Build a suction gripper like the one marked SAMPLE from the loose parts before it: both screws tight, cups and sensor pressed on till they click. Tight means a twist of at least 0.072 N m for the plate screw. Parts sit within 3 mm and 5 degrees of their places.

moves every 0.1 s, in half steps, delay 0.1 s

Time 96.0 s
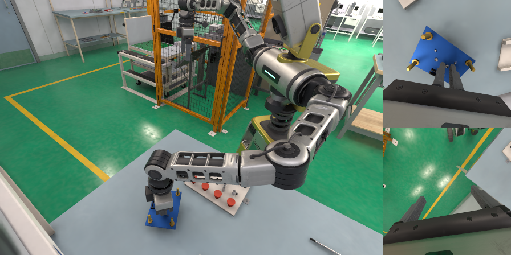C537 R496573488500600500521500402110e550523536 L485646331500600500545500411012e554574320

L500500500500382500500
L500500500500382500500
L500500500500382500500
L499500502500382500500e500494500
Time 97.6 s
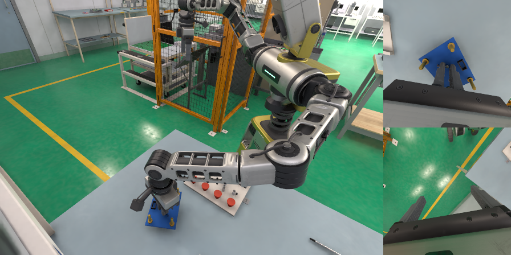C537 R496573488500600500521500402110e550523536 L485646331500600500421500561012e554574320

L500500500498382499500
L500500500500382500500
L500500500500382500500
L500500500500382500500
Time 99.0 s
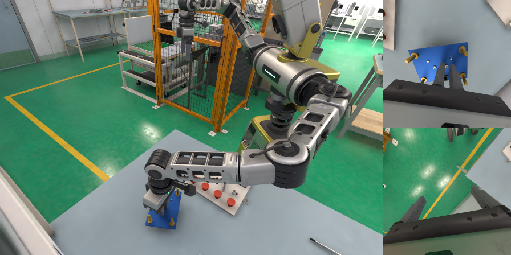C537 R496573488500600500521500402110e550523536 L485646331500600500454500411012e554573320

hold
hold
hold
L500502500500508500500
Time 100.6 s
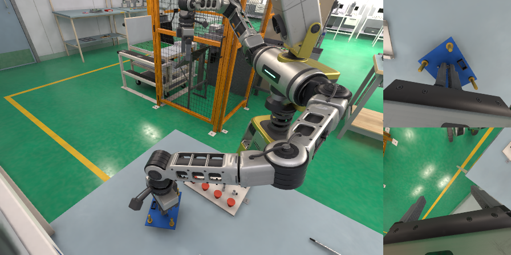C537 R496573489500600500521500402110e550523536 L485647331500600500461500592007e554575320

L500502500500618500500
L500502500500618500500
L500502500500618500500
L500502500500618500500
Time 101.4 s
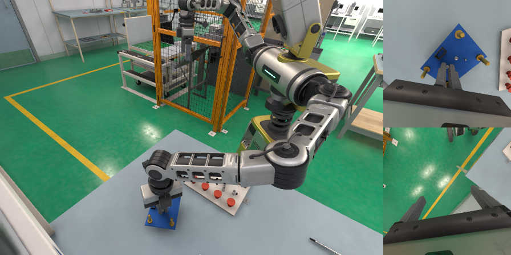C537 R496573488500600500521500402110e550523536 L485647331500600500598500518007e554574320

L500502500500616500500
L500502500500616500500
L500502500500618500500
L500502500500616500500
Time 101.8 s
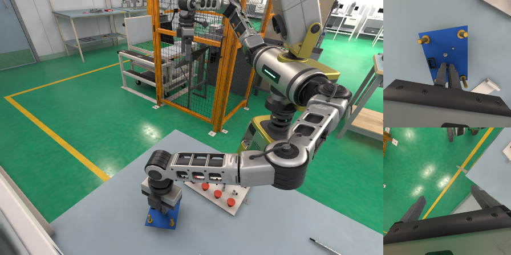C537 R496573488500600500521500402110e550523536 L485647331500600500576500435007e554575320

L500502500500606500500
L500502500500590500500
L500502500500564500500e500494500
L500502500500540500514
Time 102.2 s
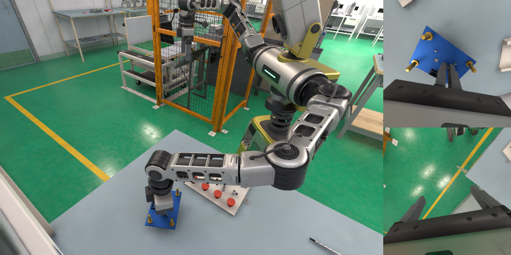C537 R496573489500600500521500402110e550523536 L485647331500600500512500401007e554574320

L500502500501520498505
hold
L500500500500500500500
L500498500
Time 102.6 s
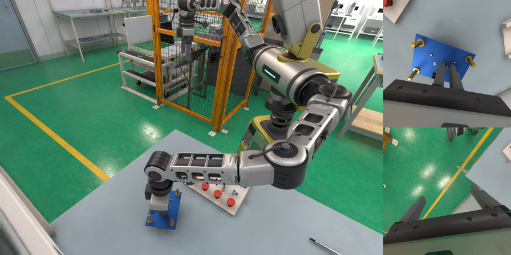C537 R496573488500600500521500402110e550523536 L485647331501600500499500400012e554574320

L500496500
L500492500500492500500
L500494500500454500500
L500498500500412500500
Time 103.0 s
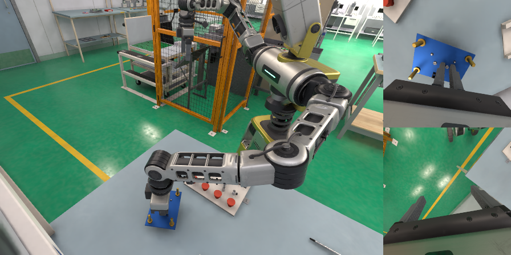C537 R496573488500600500521500402110e550523536 L485646331500600500506500400012e554574320

L500500500500392500500
L500500500500390500500
L500500500500390500500
L500500500500390500500
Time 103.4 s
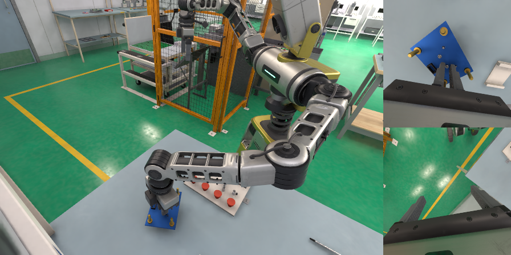C537 R496573488500600500521500402110e550523536 L485646331500600500576500435012e554574320

L500500500500390500500
L500500500500390500500e496494500
L500500500500390500500
L500500500500390500500
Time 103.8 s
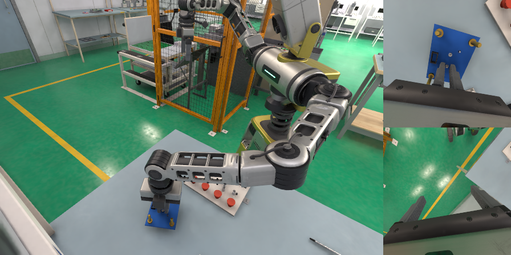C537 R496573488500600500521500402110e550523536 L485646331500600500599500513012e554574320

L500500500500388500500
L500500500500388500500
L500500500500390500500
L500500500500390500500
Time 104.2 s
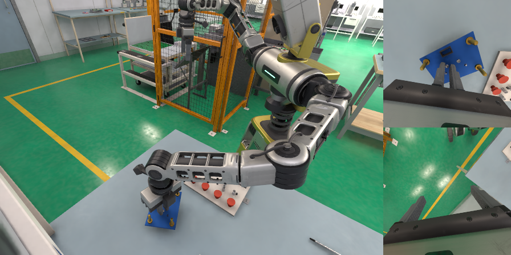C537 R496573488500600500521500402110e550523536 L485646331500600500557500582012e554574320

L500500500500390500500
L500500500500390500500
L500500500501390498500
L500500500501390498500e499494502
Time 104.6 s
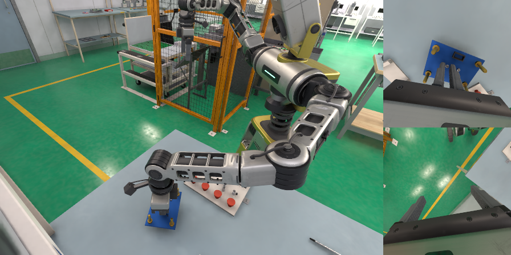C537 R496573488500600500521500402110e550523536 L485646331500600500477500597012e554574320

L500500500500390500500
L500500500498390499500
L500500500498390499500
L500500500500390500500
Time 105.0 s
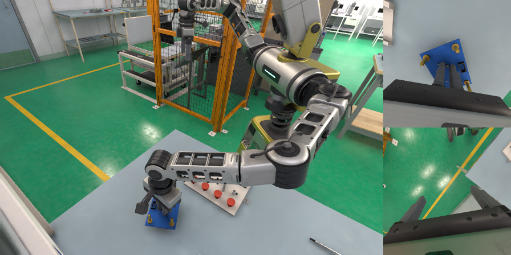C537 R496573488500600500521500402110e550523536 L485646331500600500412500548012e554574320

L500500500500388500500
L500500500500388500500
L500500500500390500500
L500500500500398500500
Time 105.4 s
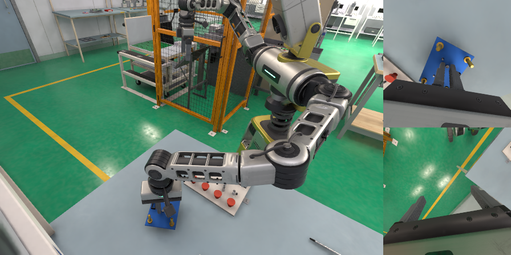C537 R496573488500600500521500402110e550523536 L485646331500600500406500466012e554574320

L500500500500436500500
L500500500500478500500
hold
hold
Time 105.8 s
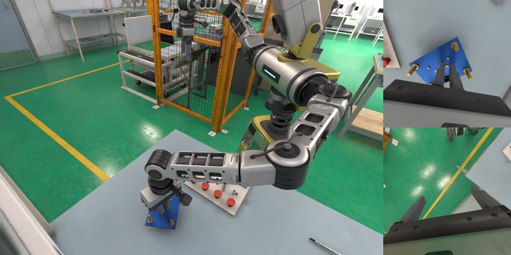C537 R496573488500600500521500402110e550523536 L485646331500600500426500433012e554574320

L500504500
L500508500500500500488
hold
hold
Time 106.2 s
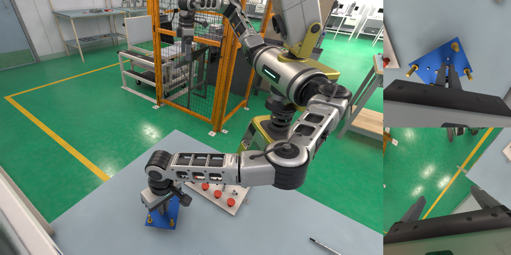C537 R496573489500600500521500402110e550523536 L485647331500600500426500433007e554574320

hold
L500502500500508500500
L500502500500550500500e500494500
L500502500500594500500
